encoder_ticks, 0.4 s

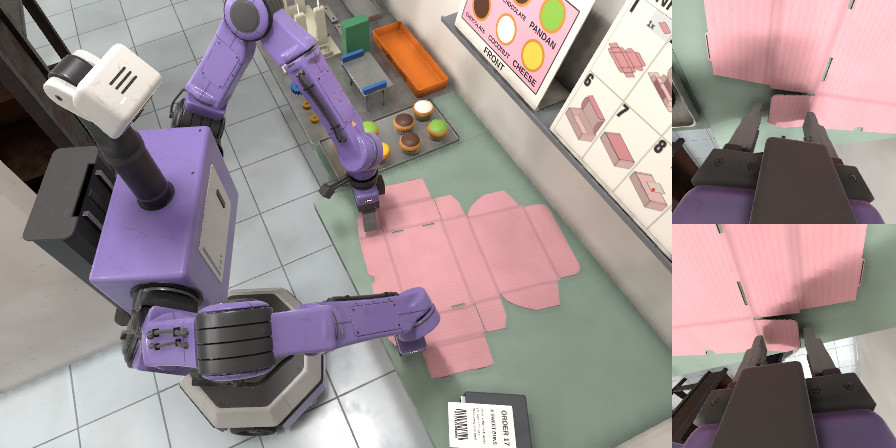R joints 143 16 16 105 -7 -52 22, 490 -188 31, -3 13 -99, 20 -97 -14, 55. L joints 148 12 25 119 -18 -41 60, 430 115 30, 2 -13 -99, 19 -97 13, 60. Torso joints 680. Base. Camera 424 -507 1018, -6 52 -85, 100 -2 -8
3676,2230,2230,3243,1964,1460,2293,55,3732,2189,2327,3401,1843,1586,2733,60,680,0,0,2048

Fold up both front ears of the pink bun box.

3627,2446,2306,3213,2085,1370,2184,26,3700,2443,2359,3458,1807,1706,2588,26,680,0,0,2048
